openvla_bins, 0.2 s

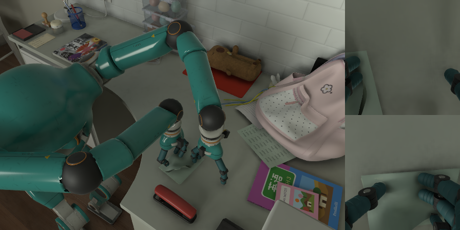R 1 147 974, 3 68 73, 69 -54 47, 41, tips 0 -30 145, 12 27 146, -12 28 146. L 124 179 938, 6 73 68, 63 50 -59, 108, tips 0 64 146, 12 -62 147, -12 -61 147. Camera 829, -1 -69 -73

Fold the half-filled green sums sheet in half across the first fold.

128 128 128 128 128 128 86 128 128 128 128 129 129 128 128 128 128 127 128 128 128 128 217 128 128 128 128 126 127 128 127 128
